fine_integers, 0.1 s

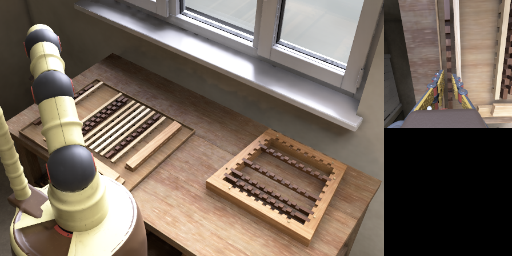R 474 640 55, 0 0 -100, -4 -100 0, 20. Base. Camera -485 -761 1388, 59 43 -68, 58 -81 0
47372,64047,5452,-31401,552,-33,2030,0,0,0

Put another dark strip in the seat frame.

47452,63861,5534,-31404,553,-34,2030,4,-14,-1
